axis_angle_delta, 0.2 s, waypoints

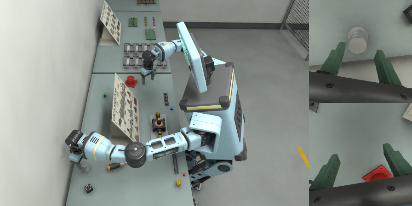R 497 -267 122, 0 0 -100, 51 86 0, 76. L 627 469 83, -1 0 -100, 0 100 0, 52. Base. Camera 88 1047 1260, 18 -69 -70, -95 -30 4

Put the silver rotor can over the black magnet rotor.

right position: 0.0 0.0 0.1
left position: 0.3 -0.1 0.0; rotation: 0.74 -0.68 0.03 0.5
base: 0.0 0.0 0.0
